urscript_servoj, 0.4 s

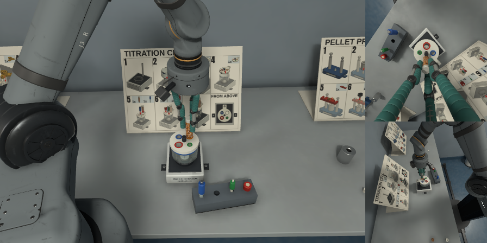R joints -15 57 35 111 -10 39 -53, 472 -198 183, 0 0 -100, 0 100 0, 20. Torso joints 908. Base. Camera -68 -196 702, 73 2 -69, 0 -100 -3
servoj([-0.2578, 0.9984, 0.6035, 1.9431, -0.1770, 0.6867, -0.9181])
rq_move(216)
set_torso([0.908])
set_base([0.000, 0.000, 0.0000])

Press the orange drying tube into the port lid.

servoj([-0.2596, 1.0005, 0.6160, 1.9435, -0.1731, 0.6717, -0.9141])
rq_move(235)
set_base([0.000, 0.000, -0.0001])
